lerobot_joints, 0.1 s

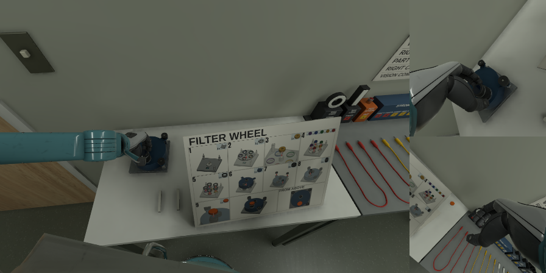R joints 39 57 5 99 71 -98 -11, 467 -438 343, 0 0 -100, 92 39 0, 34, tips 15 22 125, 24 72 125, 6 71 125. L joints 62 66 -93 122 21 -59 82, 418 279 83, -1 0 -100, -100 -5 1, 39, tips 14 -20 124, 24 -73 126, 6 -73 125. Torso joints 372. Base. Head 10 52. Camera 121 14 622, 60 11 -79, 18 -98 0
{"right_j1.pos": 39.4, "right_j2.pos": 56.6, "right_j3.pos": 5.2, "right_j4.pos": 99.4, "right_j5.pos": 71.1, "right_j6.pos": -97.9, "right_j7.pos": -11.2, "right_grip.pos": 36, "right_thumb_x.pos": 15.2, "right_thumb_y.pos": 22.0, "right_thumb_z.pos": 124.6, "right_index_x.pos": 24.2, "right_index_y.pos": 71.7, "right_index_z.pos": 125.5, "right_middle_x.pos": 6.1, "right_middle_y.pos": 71.2, "right_middle_z.pos": 125.2, "left_j1.pos": 61.6, "left_j2.pos": 65.7, "left_j3.pos": -93.4, "left_j4.pos": 121.9, "left_j5.pos": 20.7, "left_j6.pos": -59.2, "left_j7.pos": 82.5, "left_grip.pos": 40, "left_thumb_x.pos": 14.5, "left_thumb_y.pos": -19.8, "left_thumb_z.pos": 123.9, "left_index_x.pos": 23.9, "left_index_y.pos": -73.4, "left_index_z.pos": 125.7, "left_middle_x.pos": 6.0, "left_middle_y.pos": -73.4, "left_middle_z.pos": 125.4, "t1.pos": 372.4, "forward.pos": 0.0, "left.pos": 0.0, "turn_left.pos": 0.0, "pan.pos": 10.3, "tilt.pos": 52.1}

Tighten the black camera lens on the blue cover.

{"right_j1.pos": 39.4, "right_j2.pos": 56.6, "right_j3.pos": 5.2, "right_j4.pos": 99.4, "right_j5.pos": 71.1, "right_j6.pos": -97.9, "right_j7.pos": -11.3, "right_grip.pos": 36, "right_thumb_x.pos": 15.4, "right_thumb_y.pos": 22.1, "right_thumb_z.pos": 124.3, "right_index_x.pos": 23.8, "right_index_y.pos": 71.6, "right_index_z.pos": 125.2, "right_middle_x.pos": 6.2, "right_middle_y.pos": 71.0, "right_middle_z.pos": 125.2, "left_j1.pos": 59.0, "left_j2.pos": 56.6, "left_j3.pos": -89.7, "left_j4.pos": 121.3, "left_j5.pos": 20.9, "left_j6.pos": -84.6, "left_j7.pos": 105.8, "left_grip.pos": 41, "left_thumb_x.pos": 14.5, "left_thumb_y.pos": -19.8, "left_thumb_z.pos": 124.5, "left_index_x.pos": 23.9, "left_index_y.pos": -73.3, "left_index_z.pos": 125.7, "left_middle_x.pos": 6.0, "left_middle_y.pos": -73.9, "left_middle_z.pos": 125.9, "t1.pos": 372.6, "forward.pos": 0.1, "left.pos": -0.2, "turn_left.pos": 0.0, "pan.pos": 10.3, "tilt.pos": 52.1}
